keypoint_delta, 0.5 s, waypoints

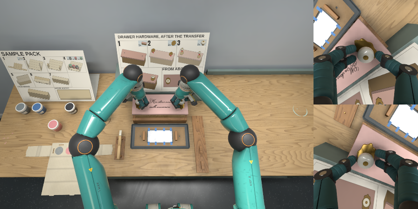R 120 799 383, 0 100 0, -86 -1 -51, 36, tips 0 -27 145, 12 26 146, -12 26 147. L -90 800 386, 0 100 0, -67 0 74, 36, tips 0 27 145, 12 -26 146, -12 -27 146. Base. Camera 956, 0 91 42, 100 0 0

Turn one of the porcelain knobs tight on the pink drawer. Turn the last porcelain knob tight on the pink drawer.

R499500498451499520551500483t500503500i500496500m500493500 L500500499491500448507500553t500495500i500504500m500504500 B500500500
